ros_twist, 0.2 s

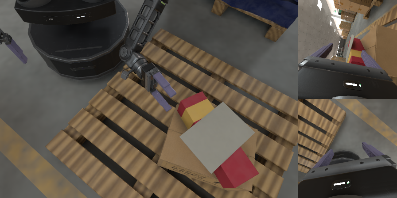R 489 -162 523, 0 0 -100, 0 -100 0, 110. L 688 383 450, 89 45 0, 0 -1 -100, 110. Camera 962 255 1050, -44 8 -90, 15 99 2

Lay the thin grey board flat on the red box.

right_twist: {linear: {x: 0.000, y: 0.000, z: 0.000}, angular: {x: 0.00, y: 0.00, z: 0.00}}
right_gripper: {position: 0.110}
left_twist: {linear: {x: -0.042, y: -0.039, z: 0.021}, angular: {x: -0.01, y: 0.02, z: -0.13}}
left_gripper: {position: 0.110}
